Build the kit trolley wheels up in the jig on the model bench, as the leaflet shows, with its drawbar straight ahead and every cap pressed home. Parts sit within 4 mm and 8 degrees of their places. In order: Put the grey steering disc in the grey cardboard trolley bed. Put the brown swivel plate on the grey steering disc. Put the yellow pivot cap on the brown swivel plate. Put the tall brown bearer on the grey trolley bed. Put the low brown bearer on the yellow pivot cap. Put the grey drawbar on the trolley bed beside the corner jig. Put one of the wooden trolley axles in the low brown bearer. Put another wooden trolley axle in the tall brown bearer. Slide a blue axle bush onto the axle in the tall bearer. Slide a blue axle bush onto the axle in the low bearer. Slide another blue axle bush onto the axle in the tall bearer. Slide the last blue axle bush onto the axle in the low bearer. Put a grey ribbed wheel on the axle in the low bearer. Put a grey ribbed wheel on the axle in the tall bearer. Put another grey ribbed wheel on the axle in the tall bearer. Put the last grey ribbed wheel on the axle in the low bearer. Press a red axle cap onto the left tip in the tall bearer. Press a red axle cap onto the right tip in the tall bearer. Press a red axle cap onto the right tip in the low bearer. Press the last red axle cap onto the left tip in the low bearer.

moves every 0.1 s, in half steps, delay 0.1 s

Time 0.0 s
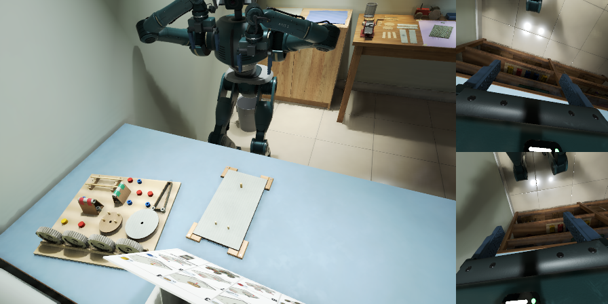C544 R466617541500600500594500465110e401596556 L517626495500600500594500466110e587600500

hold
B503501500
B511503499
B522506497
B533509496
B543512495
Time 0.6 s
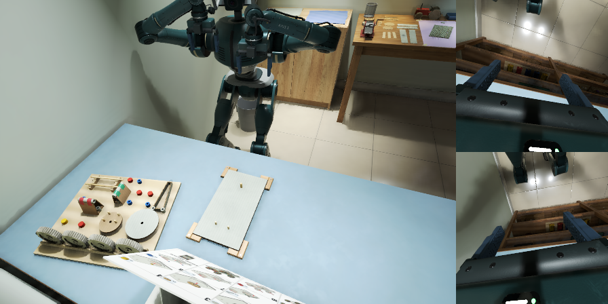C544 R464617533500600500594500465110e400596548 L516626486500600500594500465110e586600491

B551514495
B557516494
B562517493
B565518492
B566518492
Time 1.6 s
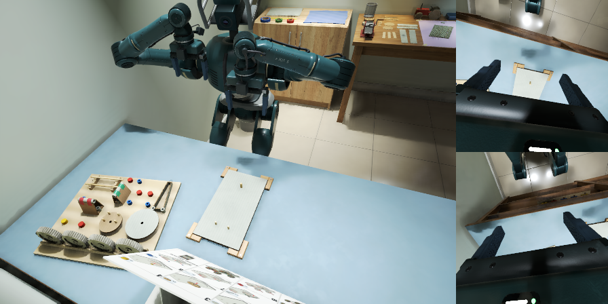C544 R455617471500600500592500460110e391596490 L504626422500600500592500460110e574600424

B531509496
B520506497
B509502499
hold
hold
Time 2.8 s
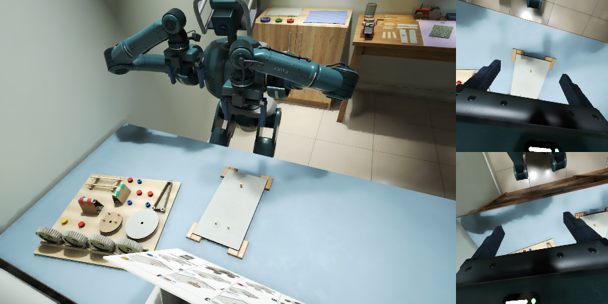C544 R452617461500600500591500460110e388595483 L502626410499600498591500460110e573598415

R451514446e479490534 L496498423486504509500
R442518437498502501500e482486535 L497496411482504510500
R436518432498502501500e486480536 L496496403480504511500
R436520430e493478532 L493496401478504511500
R435520428496502501500e499484517 L493496401478504511500
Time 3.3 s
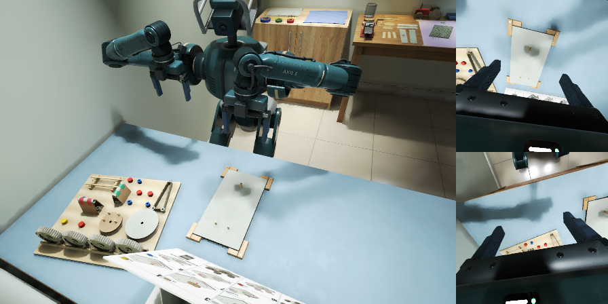C544 R438622445500600499591500458110e384591492 L501625389491598484590502456110e574599415

R435520428 L493498401478504511500
R433520429496502501500 L493498399478504511500e494506496
R433522429 L495498399478504509500
R433522429497502503500 L495494399478504511500
R435520428 L493496401480506511500
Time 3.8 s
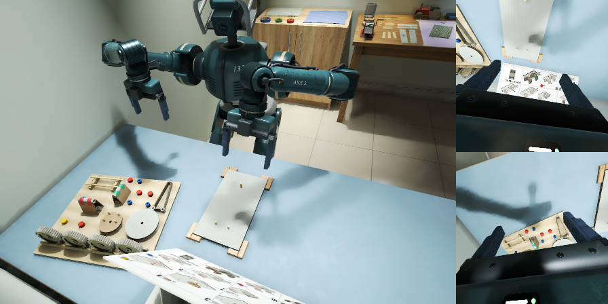C544 R420627427499600497590500457110e384595489 L500624362481592467588501453110e572601413

R437520428496502501500e514510472 L494496403480506511500
R435522428 L493494401478504511500
R436520430497502503500 L493492401478504511500
R444520438 L493494414480504511500
R456516447498502501500 L494496428484504509500
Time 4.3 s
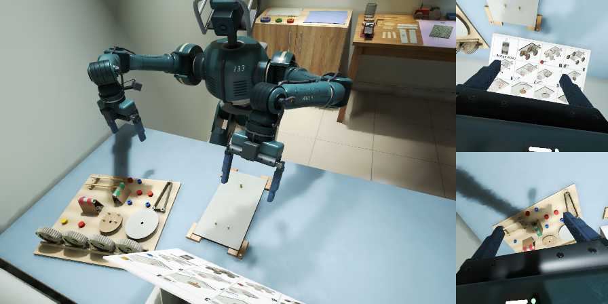C544 R403632408498600496589500455110e389598480 L499623337471583453586501448110e566605410

R466512460498502501500 L496496447487502506500
R477508474 L497498463491500505500
R490504489 L498498482
R499500496
hold
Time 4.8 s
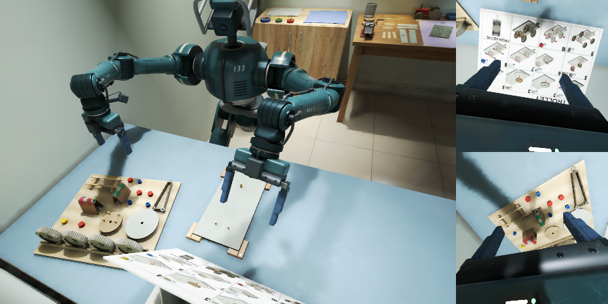C544 R396635401497600495589500454110e393600476 L498622326467578447585500447110e562606409

hold
hold
R500500500
B500500502
B500500508
B500501518
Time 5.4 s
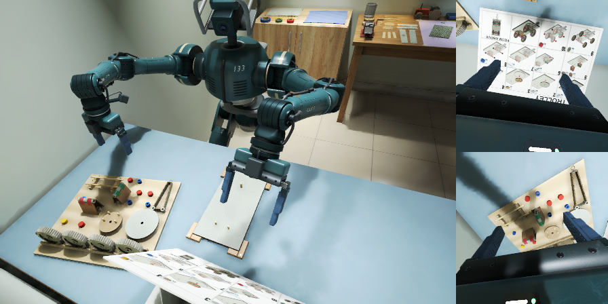C544 R397634400497600495589500455110e393600475 L500622326467578446586500448110e563606409

B500502528
B500502537
B501502545
B501503552
B501503560
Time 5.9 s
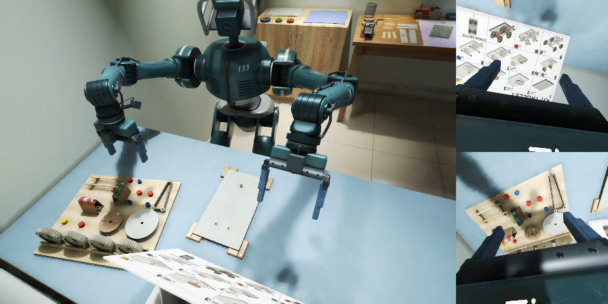C544 R416635386498600495595500468110e401600459 L528622328475578442592500461110e579606419

B501503566
L500500500 B502504572
B502504577
B501504581
B501504582
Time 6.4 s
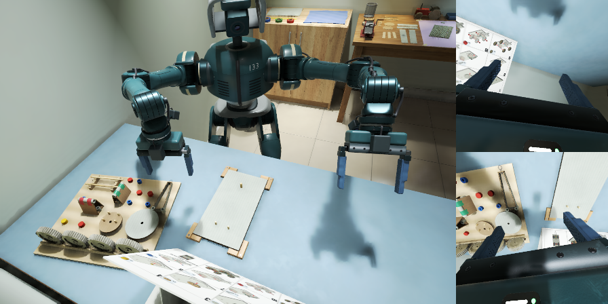C544 R456635367499600494600500495110e422600434 L579623340491578438599500487110e604606442

B501505583
B502505584
B502505582
B502504581
B501504577
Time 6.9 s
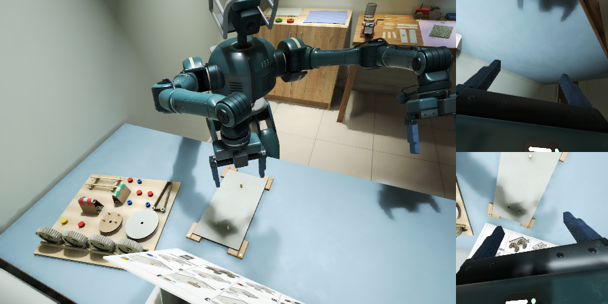C544 R505634359501600495597500525110e452600412 L630623371510578438599500517110e624606475

B501504573
B501504567
B501503561
B501503555
B501502547
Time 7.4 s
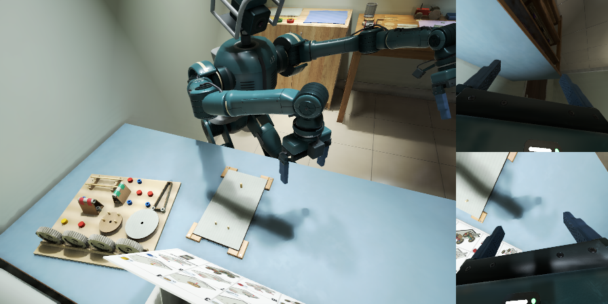C544 R544634364502600495588500547110e480600403 L663622405525578442592500540110e631606505

B501502538
B500501529
B500501519
B500501510
hold
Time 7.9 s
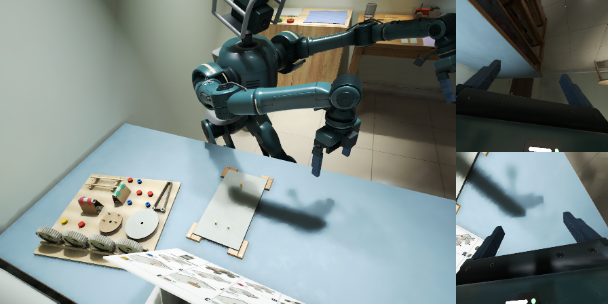C544 R559634368503600495583500556110e492600401 L673622421530578445587500549110e632606517

hold
hold
hold
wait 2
R503500501
R507500502503504495500
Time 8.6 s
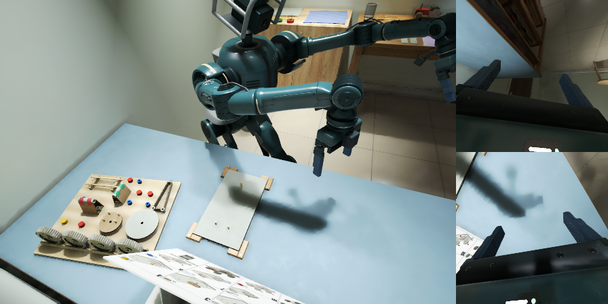C544 R559634368503600495583500556110e492600401 L674622421531578445587500549110e633606517

R513502506503508491500
R518504509506510486500e489500497
R525502513509514482500
R531500517512518477500e486500496
R537498524515522474500
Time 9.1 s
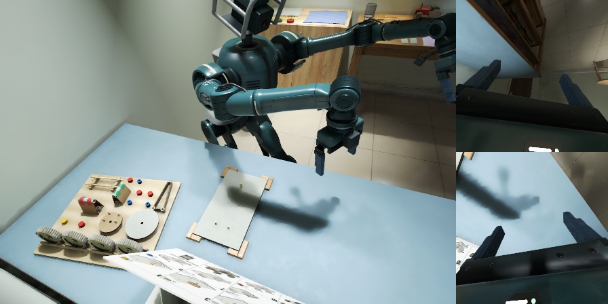C544 R564635370514599500587488547110e490600400 L674622421531578445587500549110e632606517

R540494527520526470500e479500494
R546490531528530468500e477498493
R546482533533534466500
R548476537541540464500e470504493
R548470539547544464500e467502496
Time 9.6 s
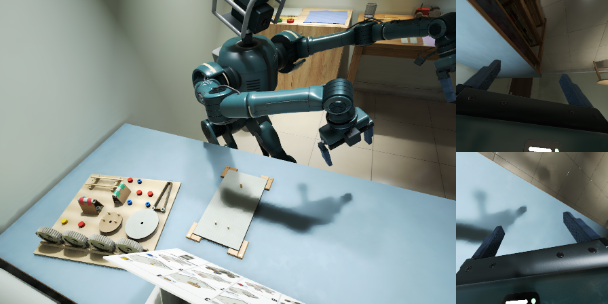C544 R575632379543589514588455516110e484601398 L674622421531578445587500549110e633606517

R548456539555546463500e467502494
R546446538564550465500e464506493
R539440530575552465500e462506493
R533432523584554469500
R525426511594554472500e459508496
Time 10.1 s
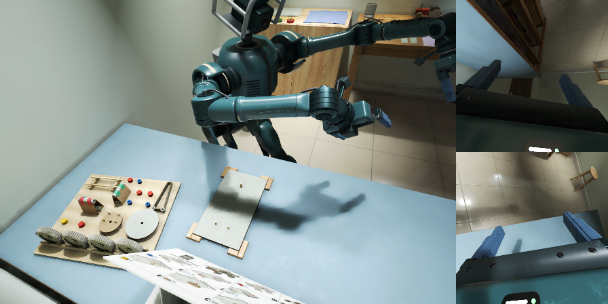C544 R587619388577556529562442448110e474602397 L674623421531578445587500549110e633606517

R516424499603554473500
R507426481610554475500e455508498
R495434466619552477500
R483446449625550477500
R475464435630550479500
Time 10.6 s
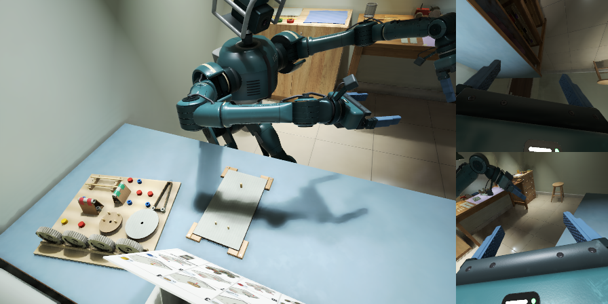C544 R589600384598510517516517403110e463605396 L674622421531578445587500549110e633606517

R465484423632550479500
R453506420634548478500
R443530413637550477500
R433544415635552475500
R421554418630556473500
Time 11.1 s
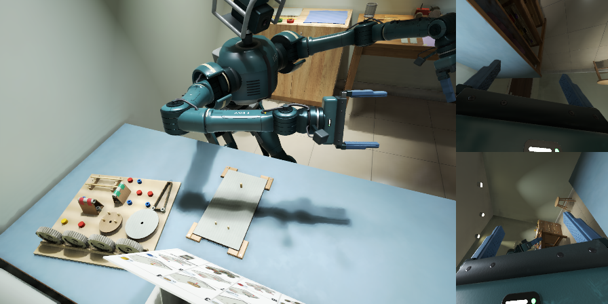C544 R578601363596497471498599483110e451607398 L674622421531578445587500549110e633606517

R410560428625560470500e458508512
R401566441620562470500
R395562454614566468500e461500515
R393550467603568467500
R392540484595568467500e467494515
